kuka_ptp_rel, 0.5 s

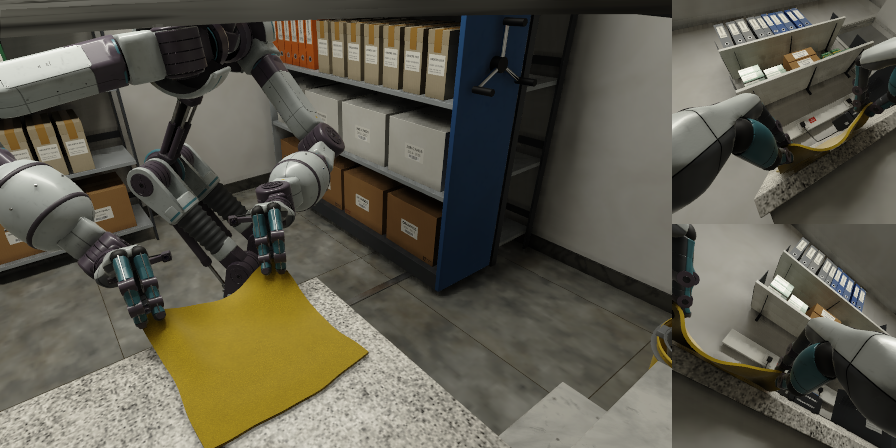R joints 125 136 -136 116 -76 -60 147, 285 -818 904, 65 -66 -38, 27 -27 92, 0, tips 21 45 154, 31 64 155, 4 66 156. L joints 73 -20 -89 77 -55 -25 95, 433 -671 907, 30 -83 -47, -17 44 -88, 0, tips 22 -46 155, 32 -63 155, 6 -66 156. Torso joints 407. Camera 669 -1273 1339, -17 86 -48, 98 18 -3

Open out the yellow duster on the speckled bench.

R: PTP_REL {A1 -4.79, A2 -0.76, A3 2.79, A4 2.59, A5 3.58, A6 -0.58, A7 -0.77}
L: PTP_REL {A1 1.61, A2 0.83, A3 -0.30, A4 2.16, A5 3.24, A6 -1.26, A7 -1.64}
SET_torso({t1 1.7})
